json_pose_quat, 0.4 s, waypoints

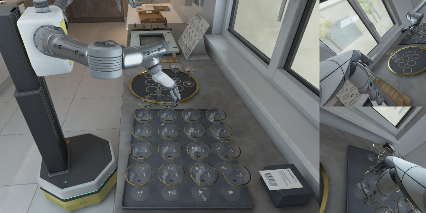R 547 -408 112, 0 1 -100, 59 -81 -1, 78, tips 11 3 134, 25 95 136, 6 99 136, -11 97 131. L 517 347 384, 23 -21 -95, -71 63 -31, 104, tips 9 10 133, 25 -112 135, 6 -113 135, -11 -113 131. Base. Camera 227 -1237 704, 26 77 -58, 95 -32 0
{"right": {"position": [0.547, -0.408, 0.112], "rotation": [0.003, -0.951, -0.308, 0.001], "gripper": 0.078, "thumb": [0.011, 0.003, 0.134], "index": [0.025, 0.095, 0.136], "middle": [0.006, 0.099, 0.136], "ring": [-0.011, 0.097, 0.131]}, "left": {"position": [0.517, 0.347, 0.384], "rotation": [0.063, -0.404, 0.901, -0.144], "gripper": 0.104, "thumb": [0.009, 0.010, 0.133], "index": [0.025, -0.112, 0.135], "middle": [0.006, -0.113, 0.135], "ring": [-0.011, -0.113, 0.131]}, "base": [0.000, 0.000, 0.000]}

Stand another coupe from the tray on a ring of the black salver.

{"right": {"position": [0.547, -0.408, 0.118], "gripper": 0.063, "thumb": [0.010, 0.013, 0.135], "index": [0.024, 0.089, 0.136], "middle": [0.006, 0.097, 0.135], "ring": [-0.011, 0.095, 0.131]}, "left": {"position": [0.517, 0.347, 0.385], "middle": [0.007, -0.113, 0.135]}}
